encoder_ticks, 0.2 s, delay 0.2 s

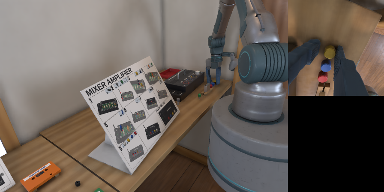R joints 55 43 104 -9 36 -138, 315 -447 812, -10 0 -99, -99 1 10, 36. Torso joints 160. Base. Camera -46 691 1282, 58 -69 -43, -78 -62 -7
2677,2538,3236,1951,2457,479,36,160,0,0,2048

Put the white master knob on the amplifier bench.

2678,2515,3239,1955,2477,474,39,160,0,0,2048
